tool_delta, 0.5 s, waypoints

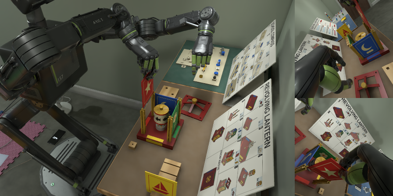R -11 489 690, -3 97 -24, 91 -8 -41, 0, tips 15 40 124, 24 53 125, 7 53 125, -10 43 56, -22 42 51. L 184 559 826, -7 98 -20, 31 21 93, 22, tips 15 -21 124, 15 -73 125, 7 -43 74, -10 -40 66, -22 -39 59. Base. Camera 1540, -2 65 76, 100 2 0

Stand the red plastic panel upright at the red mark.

R503499511500499500500t500510496i499495498m499496498r500500500l501499501 L500500500500500500501t500500500i500500500m500500500r500500500l500501501 B500500500
